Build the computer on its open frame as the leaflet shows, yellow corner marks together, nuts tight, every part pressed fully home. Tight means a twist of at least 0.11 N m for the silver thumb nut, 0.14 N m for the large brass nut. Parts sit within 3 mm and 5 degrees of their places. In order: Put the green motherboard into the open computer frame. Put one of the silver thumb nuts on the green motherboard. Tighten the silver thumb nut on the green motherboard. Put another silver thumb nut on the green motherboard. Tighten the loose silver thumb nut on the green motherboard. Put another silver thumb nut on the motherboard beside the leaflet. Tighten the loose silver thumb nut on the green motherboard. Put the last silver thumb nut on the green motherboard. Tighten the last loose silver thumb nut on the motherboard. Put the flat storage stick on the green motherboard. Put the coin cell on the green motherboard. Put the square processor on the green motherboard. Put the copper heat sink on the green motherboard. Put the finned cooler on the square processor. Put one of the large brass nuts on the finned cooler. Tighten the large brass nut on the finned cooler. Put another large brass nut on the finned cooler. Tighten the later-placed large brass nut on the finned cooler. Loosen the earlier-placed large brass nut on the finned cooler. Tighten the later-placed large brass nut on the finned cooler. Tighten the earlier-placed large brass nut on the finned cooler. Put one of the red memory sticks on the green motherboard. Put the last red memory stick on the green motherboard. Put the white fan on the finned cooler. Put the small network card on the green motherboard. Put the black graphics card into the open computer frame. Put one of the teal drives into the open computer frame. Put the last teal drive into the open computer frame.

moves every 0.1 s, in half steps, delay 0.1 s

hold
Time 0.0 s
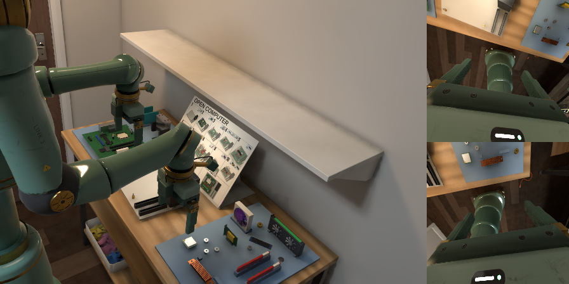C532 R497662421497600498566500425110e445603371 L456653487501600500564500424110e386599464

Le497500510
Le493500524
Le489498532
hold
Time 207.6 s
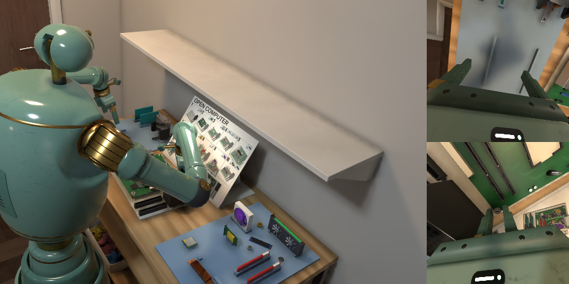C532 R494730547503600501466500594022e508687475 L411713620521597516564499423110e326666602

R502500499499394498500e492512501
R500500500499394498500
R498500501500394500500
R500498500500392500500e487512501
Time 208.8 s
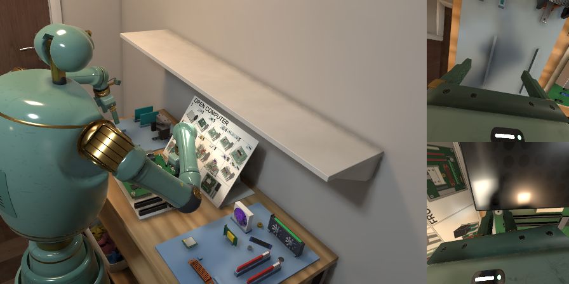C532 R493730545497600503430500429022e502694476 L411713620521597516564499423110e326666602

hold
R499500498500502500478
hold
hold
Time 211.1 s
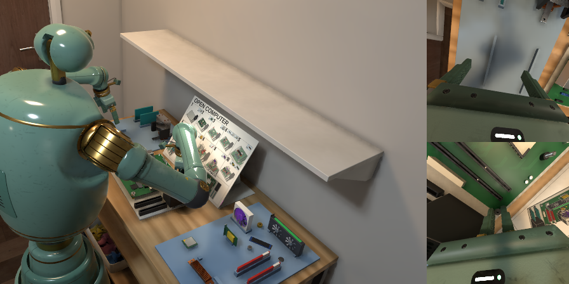C532 R495731547504600499512500599015e508687475 L411713620521596516564499423110e326666602

R500498500500608500500
R500498500500608500500e506494500
R500498500502608499500
R499498503502606499500
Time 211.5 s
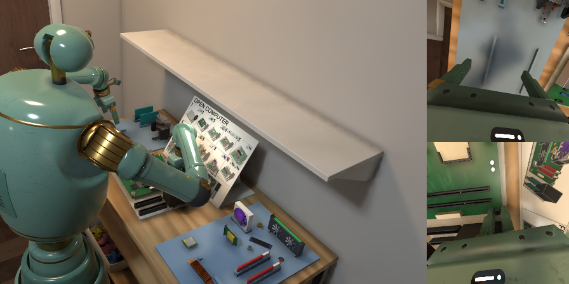C532 R495731546502600497581500559015e509686475 L411713620521597516564499423110e326666602

R499498503500606500500
R501498502501608502500e504492500
R501498502503608501500
R501498502502606499500
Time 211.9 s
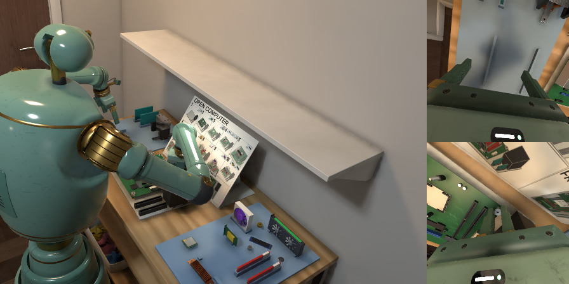C532 R495731545499600496598500481015e511684475 L411713620521596516564499423110e326666602

R501498502500606500500
R500498500500608500500e504494500
R502498499502608499500
R499498498502606499500
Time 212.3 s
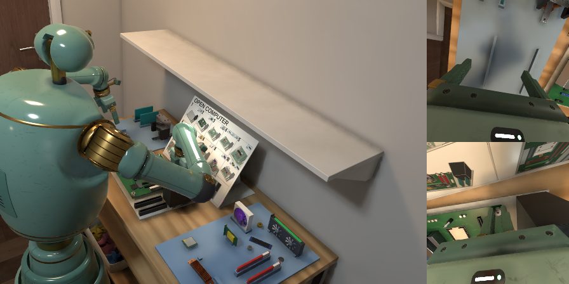C532 R495731545497600498553500415014e512682476 L411713621521597516564499423110e326666602

R500498500500602500500
R500498500501584502500e503496501
R500498500501562502500
R500498500500532500500
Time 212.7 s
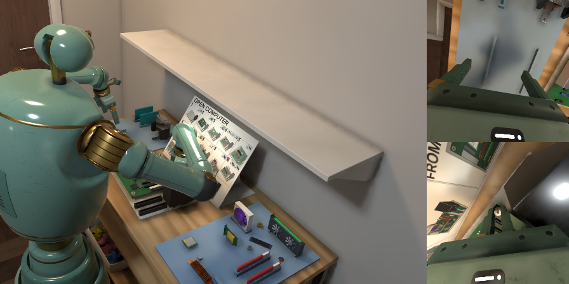C532 R494731545496600501487500401014e513680476 L411713620521597516564499423110e326666602

R500498500500510500500
hold
hold
R500498500500500500515
R500498500500500500508
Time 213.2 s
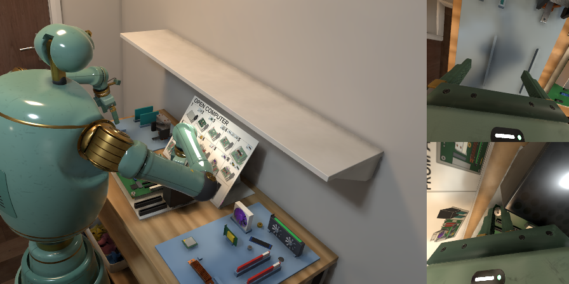C532 R494731545496600501478500403014e513680476 L411713620521596516564499423110e326666602

hold
hold
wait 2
R499498498
R499492498
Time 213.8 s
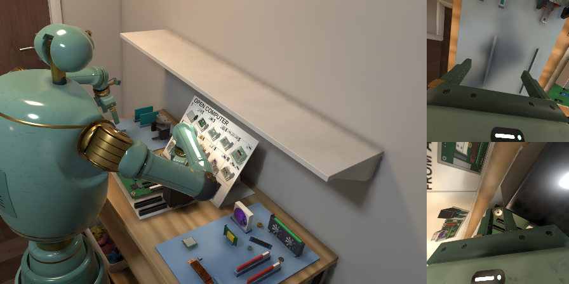C532 R494731545496600501478500403022e513680476 L411713620521597516564499423110e326666602

R500490500502488499500
R500494500502466499500
R500498500499438498500
R500500500499412498500e492510501
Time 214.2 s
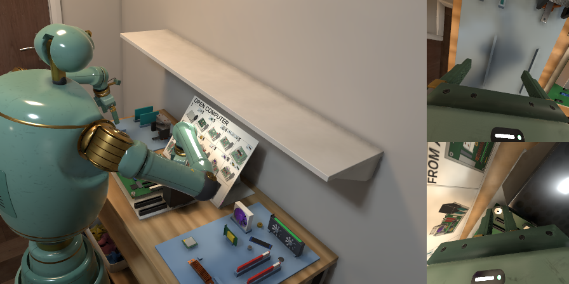C532 R494730545496600502490501401022e514679475 L411713620521596516564499423110e326666602

R500500500500398500500
R499500498500394500500
R499498498499394498500e494512500
R499500498499394498500
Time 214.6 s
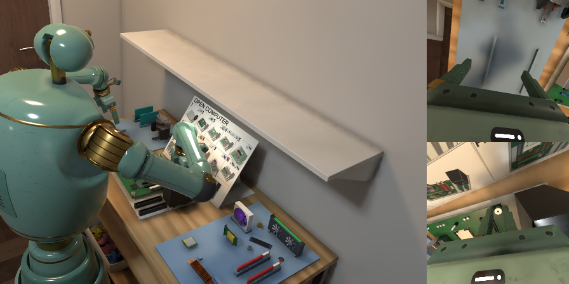C532 R495730545497600499559501419022e512681475 L411713620521596516564499423110e326666602

R499500498500394500500
R500498500500394500500e492510501
R500500500500392500500
R497500499499392498500
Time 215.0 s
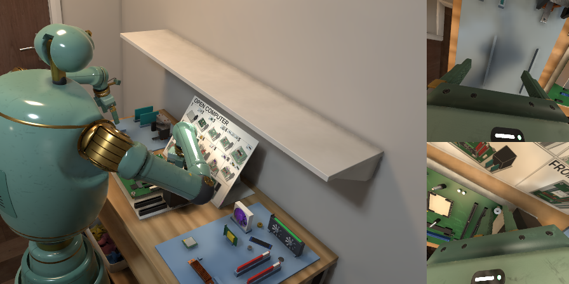C532 R495729545499600497599501487022e511683475 L411713620521596516564499423110e326666602

R498498501499394498500e492512501
R500498500500394500500
R502500499500394500500
R502500499501392497500e491512499
